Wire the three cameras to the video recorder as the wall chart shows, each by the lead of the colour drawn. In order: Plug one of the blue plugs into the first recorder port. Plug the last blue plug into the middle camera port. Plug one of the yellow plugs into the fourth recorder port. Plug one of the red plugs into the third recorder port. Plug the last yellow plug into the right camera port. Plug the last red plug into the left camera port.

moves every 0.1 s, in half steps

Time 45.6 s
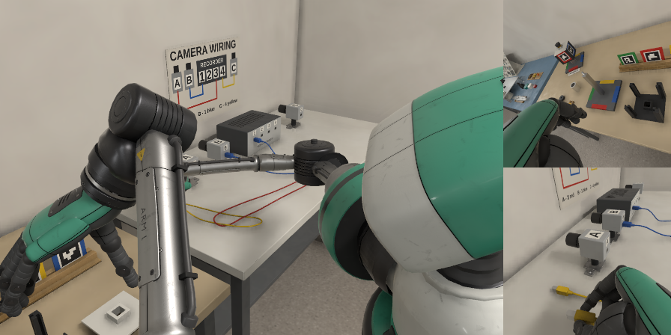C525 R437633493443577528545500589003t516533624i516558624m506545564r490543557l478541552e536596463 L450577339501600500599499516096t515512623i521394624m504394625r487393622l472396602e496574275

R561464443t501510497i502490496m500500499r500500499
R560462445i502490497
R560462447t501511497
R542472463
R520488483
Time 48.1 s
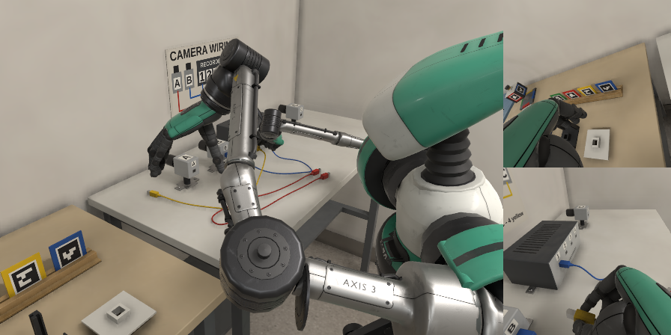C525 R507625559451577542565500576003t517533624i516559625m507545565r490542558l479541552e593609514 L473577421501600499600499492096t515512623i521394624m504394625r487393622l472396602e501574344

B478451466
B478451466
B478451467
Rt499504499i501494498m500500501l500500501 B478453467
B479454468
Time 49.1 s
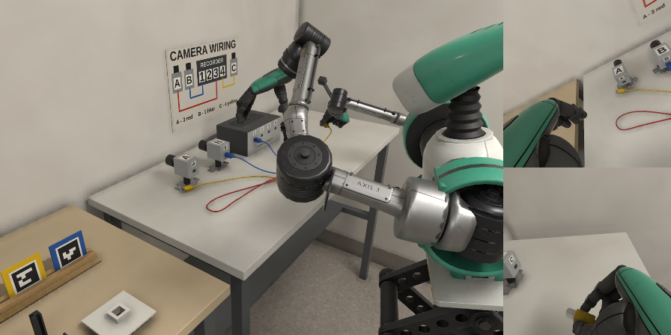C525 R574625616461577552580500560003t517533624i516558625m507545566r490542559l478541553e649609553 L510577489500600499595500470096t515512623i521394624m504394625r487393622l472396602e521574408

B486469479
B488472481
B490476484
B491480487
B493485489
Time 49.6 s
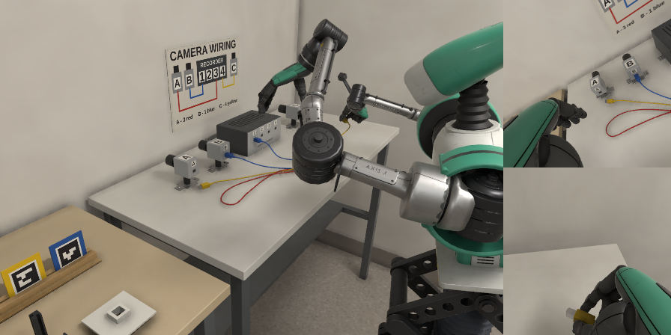C525 R595625628465577554584500555003t517533624i516558625m507545566r490542559l478541553e667609562 L523577506500600499593500464096t515512623i521394624m504394625r487393622l472396602e530574425

B495489492
B498494496
hold
hold
hold
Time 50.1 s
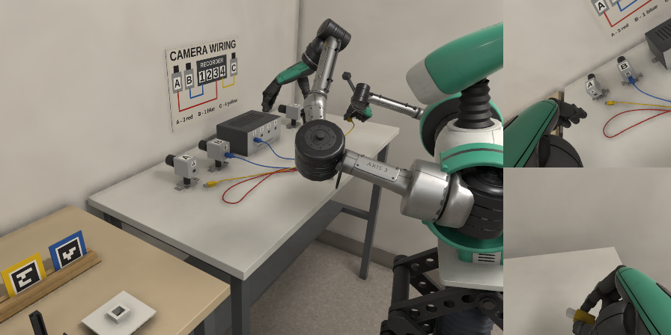C525 R598625630465576554584500554003t516533624i516558625m507545566r490542559l478541553e671609564 L525577508500600499593499464096t515512623i521394624m504394625r487393622l472396602e532574429

hold
hold
hold
hold
hold
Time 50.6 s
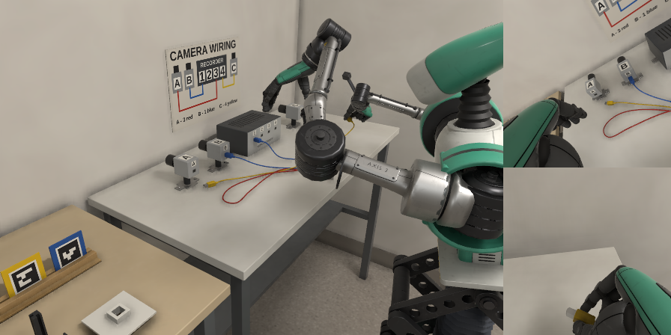C525 R598625630465576554584500554003t516533624i516558625m507545566r490542559l478541553e671609564 L525577508500600499593500463096t515512623i521394624m504394625r487393622l472396602e532574429

hold
hold
hold
hold
hold
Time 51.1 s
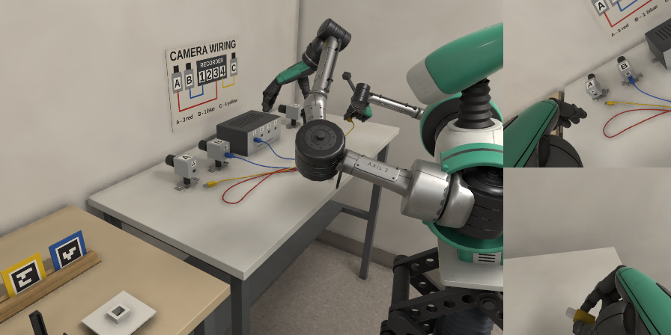C525 R598625630465576554584500554003t516533624i516558625m507545566r490542559l478541553e671609564 L525577508500600499593500464096t515512623i521394624m504394625r487393622l472396602e532574429

hold
hold
hold
hold
hold
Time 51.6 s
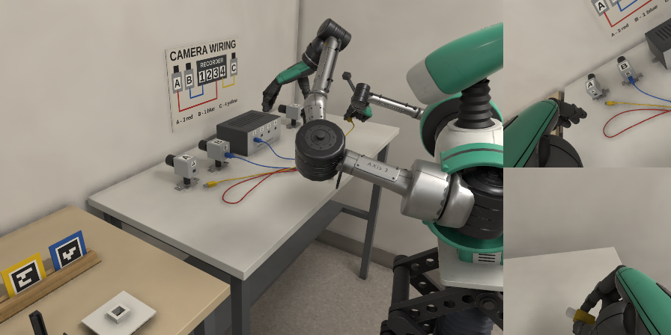C525 R598625630465576554584500554003t516533624i516558625m507545566r490542559l478541553e671609564 L525577508500600499593500463096t515512623i521394624m504394625r487393622l472396602e532574429

hold
hold
hold
hold
hold
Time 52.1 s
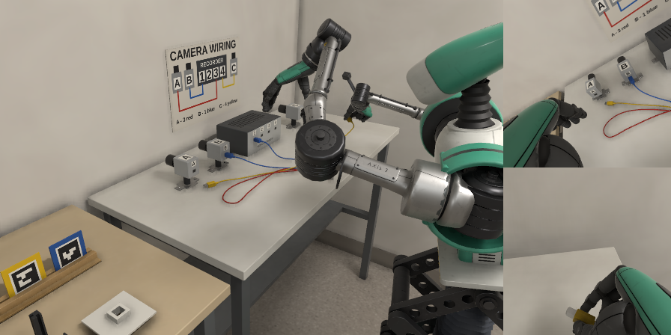C525 R598625630465576554584500554003t516533624i516558625m507545566r490542559l478541553e671609564 L525577508500600499593500463096t515512623i521394624m504394625r487393622l472396602e532574429

hold
hold
hold
hold
hold
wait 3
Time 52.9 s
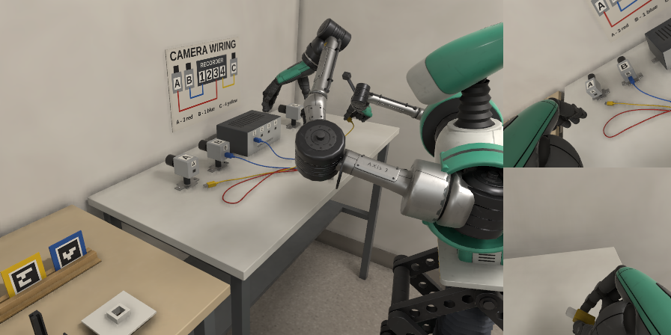C525 R598625630465576554584500554003t516533624i516558625m507545566r490542559l478541553e671609564 L525577508500600499593500464096t515512623i521394624m504394625r487393622l472396602e532574429

hold
hold
hold
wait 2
B499496503
B498487512
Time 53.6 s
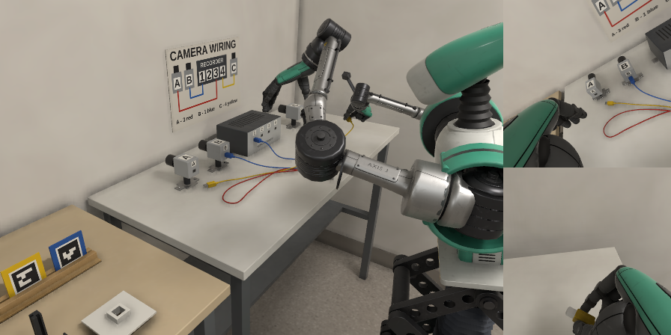C525 R597624630465576554584500555003t516533624i516558625m507545566r490542559l478541553e671609564 L525577508500600500593499464096t515512623i521394624m504394625r487393622l472396602e532574429

B496476524
B494467533
B494463536
B495465534
B496473527
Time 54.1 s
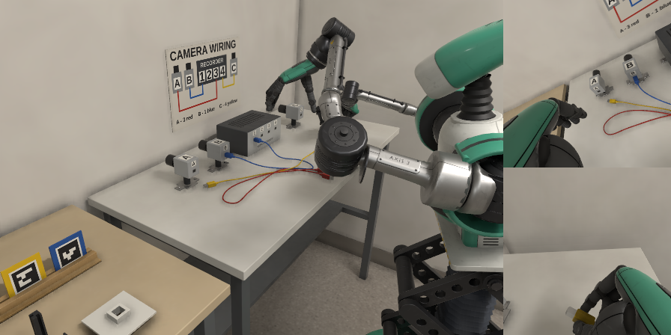C525 R585625641459577550577500564003t516533624i516558625m507545566r490542559l478541553e666609582 L528576511500600499597500475096t515512623i521394624m504394625r487393622l472396602e542574433

B497485516
hold
hold
Rt501505499i500496499
hold
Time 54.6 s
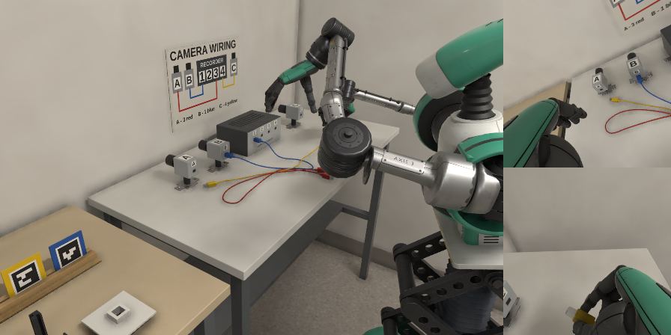C525 R582624641458576549576500565004t516533624i516558625m507545566r490542559l478541553e664609586 L527576510500600500597500477096t515512623i521394624m504394625r487393622l472396602e545574433

hold
hold
Ri501494499
hold
hold
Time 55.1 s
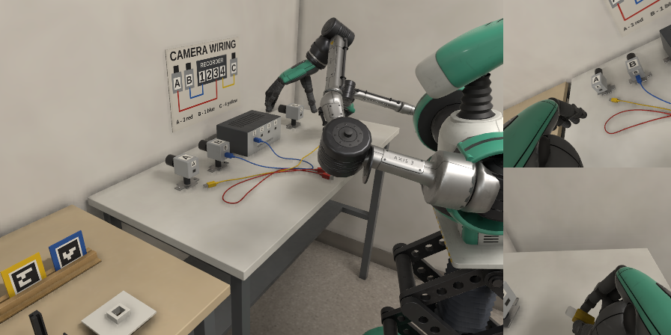C525 R583625641458576549576500565003t517533624i516558626m507545566r490542559l478541553e664609586 L527577511500600499597500477096t515512623i521394624m504394625r487393622l472396602e545574434

hold
hold
hold
hold
hold
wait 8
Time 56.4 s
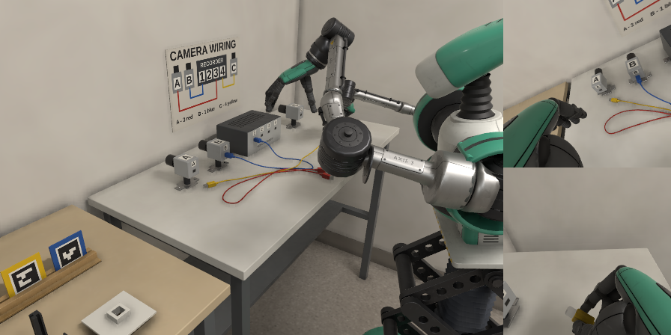C525 R583625642458576549576500565003t517533625i516558626m507545566r490542559l478541553e664609586 L527577511500600499597500477096t515512623i521394624m504394625r487393622l472396602e545574433

hold
hold
hold
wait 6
Rt499505499i501494498
hold
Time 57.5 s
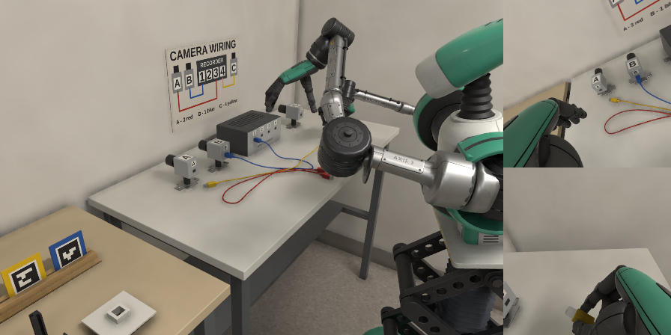C525 R583625642458576549576500565004t516533625i516558625m507545566r490542559l478541553e664609586 L527577511500600499597500477096t515512623i521394624m504394625r487393622l472396602e545574434

hold
hold
hold
hold
hold
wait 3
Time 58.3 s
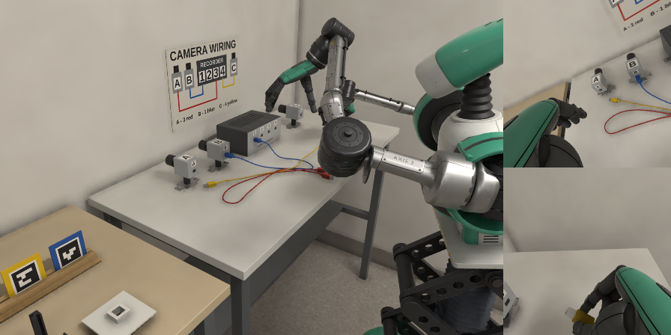C525 R583625642458576549576500565004t516532625i516557625m507545566r490542559l478541553e664609586 L527577511500600499597500477096t515512623i521394624m504394625r487393622l472396602e545574434

hold
hold
Rt501506498
hold
hold
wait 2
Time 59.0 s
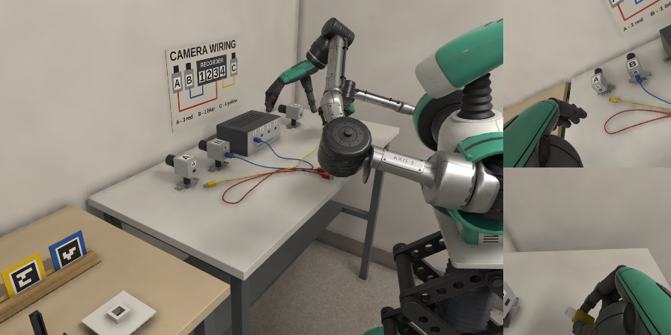C525 R583625642458576549576500565004t516532624i516557625m507545566r490542559l478541553e664609586 L527577511500600499597500477096t515512623i521394624m504394625r487393622l472396602e545574434

hold
hold
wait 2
R490512493500496500500
R479526487500492500500
R464544481500486500500
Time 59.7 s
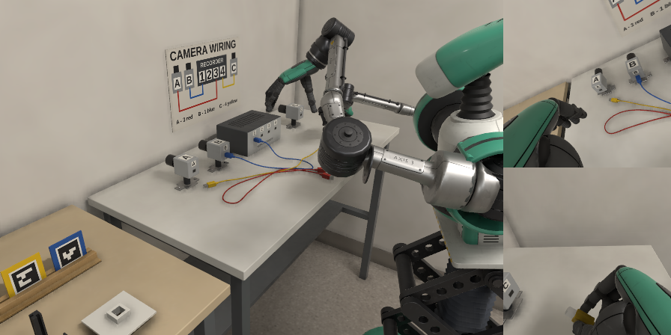C525 R580628640456576548574500568004t516532624i516558625m507545566r490542559l478541553e664609586 L527577511500600499597500477096t515512623i521394624m504394625r487393622l472396602e545574434

R457554477500482500500
R454558474500478500500t500507498
R455554474500478500500t501508498i501493497e496490505
R461546476500480500500t501509498i501492497m500500499r500501498l500500499e494486507
R470538481500486500500t501510497i501490496m500500498l500501498
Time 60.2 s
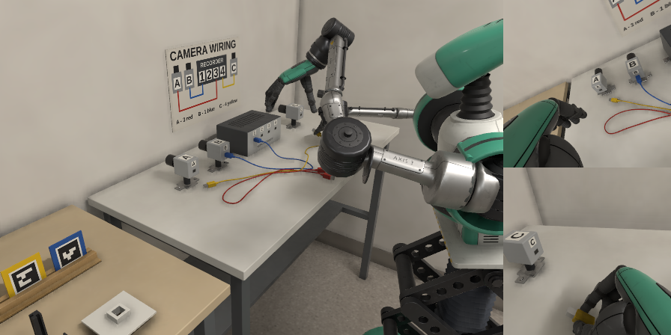C525 R568642633449577539561500579003t516533624i516557625m507545565r490542558l478541553e662607587 L527577511500600499597500477096t515512623i521394624m504394625r487393622l472396602e545574434

R479526487499492502500t501511497i502489496
R486518492499494502500t501507498i501493498m500500498r500501499
Rt501505499i501495499m500500499
Rm500500501r500500501l501499501
hold
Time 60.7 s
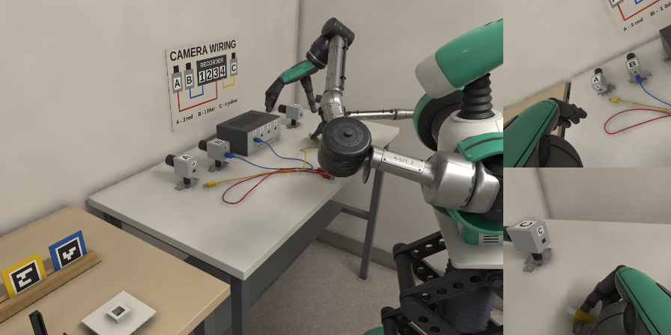C525 R566646632447576537558500581003t516533624i516558625m507545564r490543557l478541552e661606588 L527577511500600499597500477096t515512623i521394624m504394625r487393622l472396602e545574434

R500500500t500505499m500500502r500499502
hold
hold
Rt501507498i501493497l500500501
R500502500t501508498i501492497m500500499r500500499
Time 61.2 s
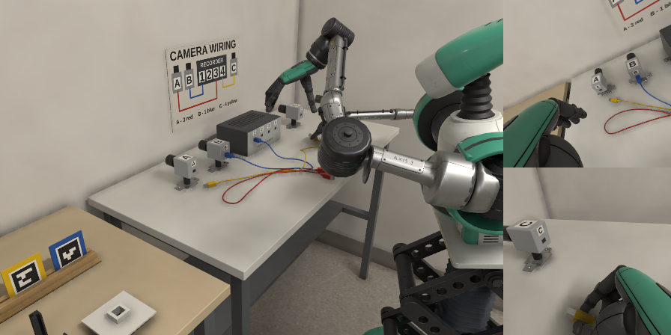C525 R566646632447576537558500581003t516533625i516558625m507545565r490542559l479541553e661606588 L527577511500600499597500477096t515512623i521394624m504394625r487393622l472396602e545574434

R500508500t501510497i501491497l500501499
R500512500m500500498r499501498
R501512498
R501510498
R500512500
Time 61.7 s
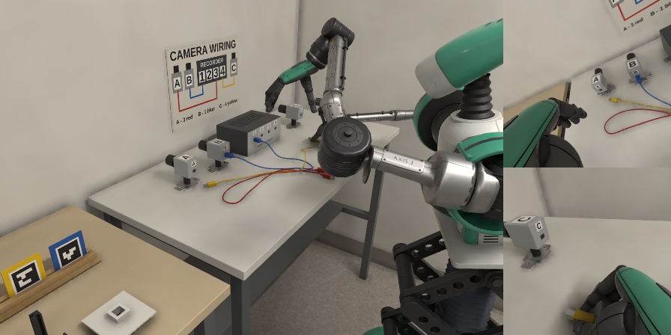C525 R566648632447576537558500581002t517534624i516557625m507545564r489543557l478542552e660606588 L527577511500600499597500477096t515512623i521394624m504394625r487393622l472396602e545574434

R500512500
R500508500
R500500500t500509498i502491497r500500499l500500499
Rm500500499
Ri501491497
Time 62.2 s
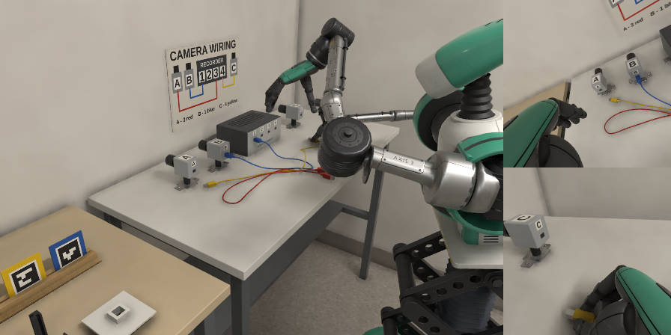C525 R566649632447576537558500581000t517536624i517556625m507545563r490543556l478542551e660606588 L527577511500600499597499477096t515512623i521394624m504394625r487393622l472396602e545574433

Rt499509497
Ri501490496
hold
R501492498t500512496i502488495
R501464498t500514495i502486494
R500440500t500513496i502487495
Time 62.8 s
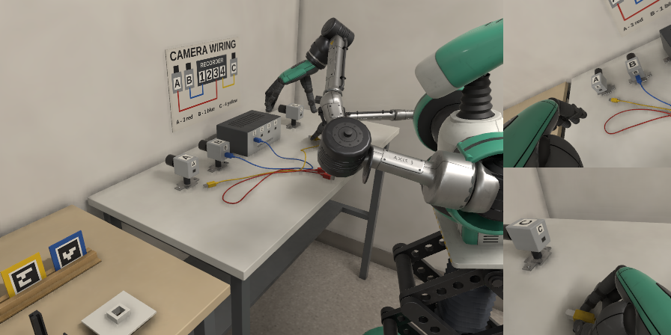C525 R566645632447576537558500582002t516534624i516557625m507545563r490543556l478542551e660606588 L527577511500600499597499477096t515512623i521394624m504394625r487393622l472396602e545574434

R502452501t500508498i501491497
R502480499
Rt501510497
Rt500510497
hold
R494496498
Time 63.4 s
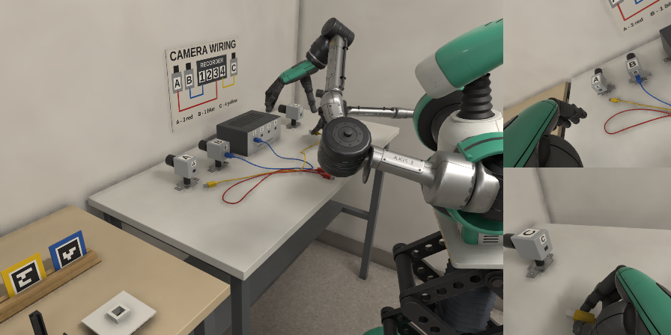C525 R566640632447576537558500581003t516533625i516557625m507545563r490543556l478542551e661607587 L527577511500600499597500477096t515512623i521394624m504394625r487393622l472396602e545574434

R479488492t501509497
R463476485i501491497
R447470474t501509498m500500501
R445468467496500501500
R456476472482500511500t501511497i502489496
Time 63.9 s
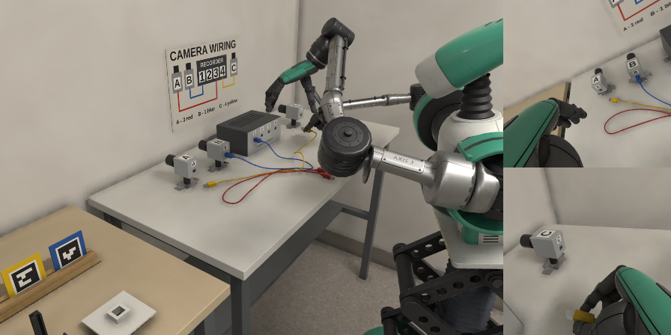C525 R556635627447576537558501581003t516533625i516557625m507545563r490543556l478542551e650589593 L527577511500600499597500477096t515512623i521394624m504394625r487393622l472396602e545574434

R468486480466500523500t501513496i502487496
R478496491455500532500t501515495i502486495m500500499e526560495
R482498497452498534500t501513496i502487495e526572491
R484502499450498533500t501514495i502486494
R484502499452498536500t501516495i503484494
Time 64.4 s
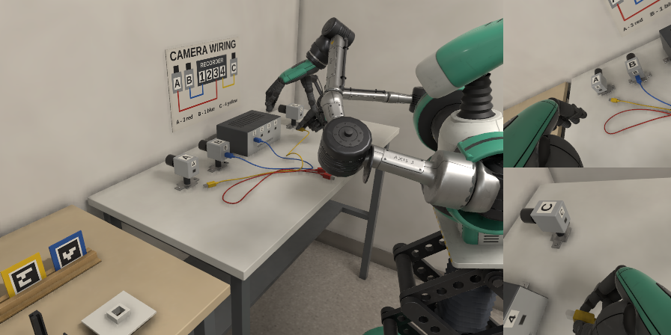C525 R549634623428569510553544573002t516533625i516557625m507545563r490543556l478542551e653597591 L527577511500600499597500477096t515512623i521394624m504394625r487393622l472396602e545574434

R484504499452500536500t502518494i503483493
R485508502452500534500t502516495i503484494
R482508503452498534500t502517494i503483493e502546486
R480510503452498536500e500544485
R478512504452500536500t501516495i502484494
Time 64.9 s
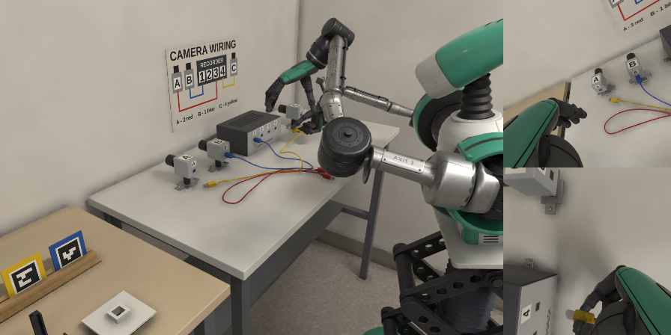C525 R543635622410542485532584544002t516534624i516557625m507545563r490543556l478542551e655611587 L527577511500600499597500477096t515512623i521394624m504394625r487393622l472396602e545574434

R477514506452500534500t501517494i503483493
R477514508457500531500
R477514508462498528500
R477514508468498524500
R479512508473500519500
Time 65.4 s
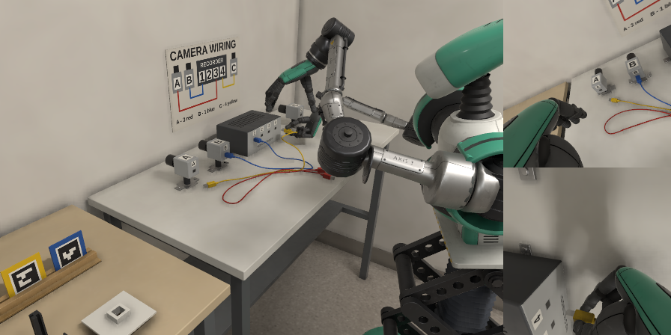C525 R537637624404509475507599510002t516534624i516557625m507545562r490543556l478542551e649622584 L527577511500600499597500477096t515512623i521394624m504394625r487393622l472396602e545574434

R483508508481500513500
R488506505489500507500t501515495i502485494
R493502502495500503500t501509498i502490497
Rt500507498i501492497
Rm500500501
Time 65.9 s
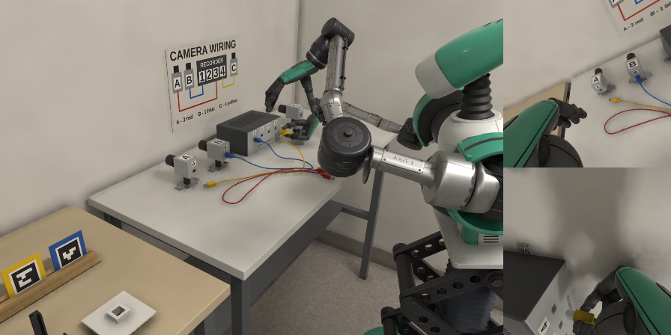C525 R534638625403501475501600500003t516533625i516557625m507545562r490543556l478542551e645624583 L527577511500600499597500477096t515512623i521394624m504394625r487393622l472396602e545574434

Rt501508498l501500501
Rt501509498
hold
hold
R501498504499500502500
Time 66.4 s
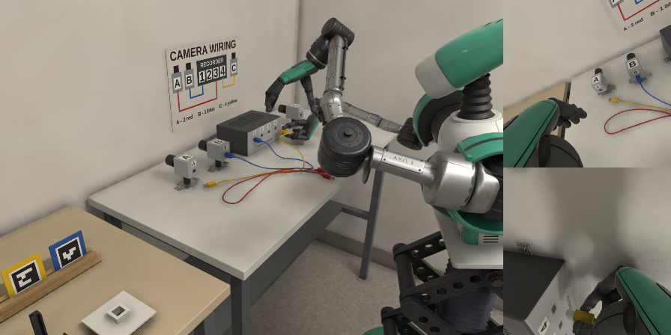C525 R534638625403501475501600500003t516533625i516558625m507545563r490543556l478542551e645624583 L527577511500600499597500477096t515512623i521394624m504394625r487393622l472396602e545574434

R502498509
R500498515499500502500
R495498515499500502500
R494498513
R493498508
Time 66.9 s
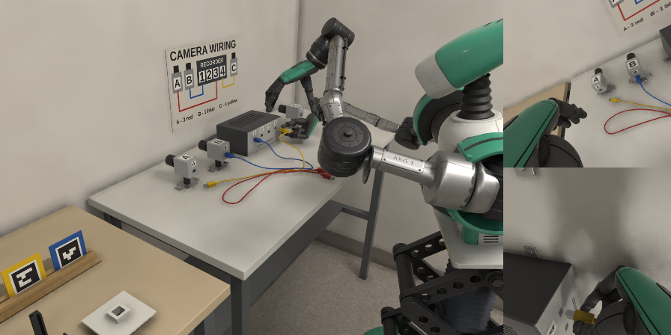C525 R534638629403499475499600499003t516533625i516558625m507545563r490543556l478542551e643623584 L527577511500600499597500477096t515512623i521394624m504394625r487393622l472396602e545574434

R492498506
R493500504
R493500504
R494500505
R494498505
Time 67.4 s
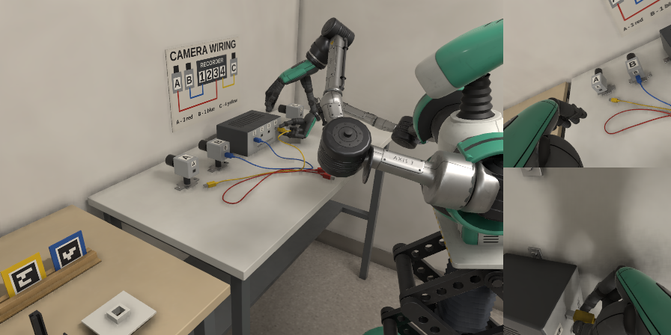C525 R532638630403499475499600499003t516533625i516558625m507545563r490543556l478542551e640623584 L527577511500600499597500477096t515512623i521394624m504394625r487393622l472396602e545574434

R494498505
R495500503
hold
Rt502511497i502489497
R498498501t503513496i502488496
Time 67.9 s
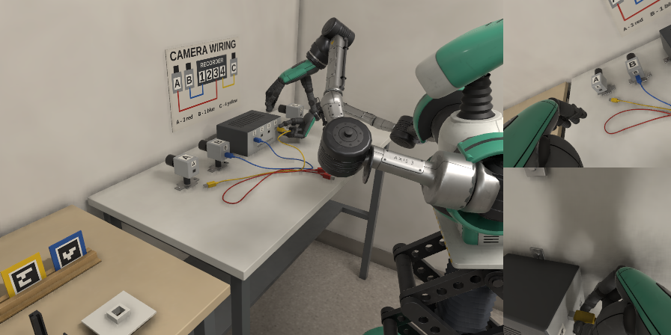C525 R531638631403499475499600499003t515533625i516558625m507545563r490543556l478542551e639622584 L527577511500600499597500477096t515512623i521394624m504394625r487393622l472396602e545574434

Rt503514495i503486495
Rt503517494i503483493
R496496501t504526490i505474488
R493494502t505532485i506468482
R489492501
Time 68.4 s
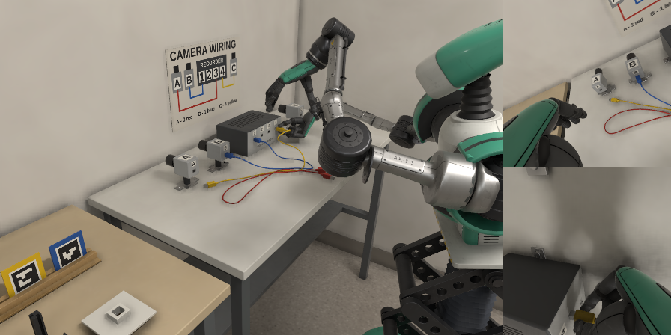C525 R530638631403499475499600499001t516535624i516557625m507545563r490543556l478542551e638622584 L527577511500600499597500477096t515512623i521394624m504394625r487393622l472396602e545574434

R489490501t505532485i507468482
R489490503m500500499
R486490504l500500499
R486490504
R484490506
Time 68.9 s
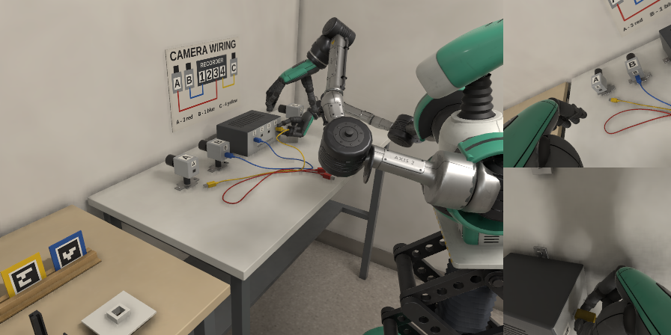C525 R529637631403500475500600499001t516536624i516558625m507545563r490543556l478542551e637621585 L528576511500600499597500476096t515512623i521394624m504394625r487393622l472396602e545574434

R484492506
R484492506
R486490504
Rt504531485i507467483
R491494502
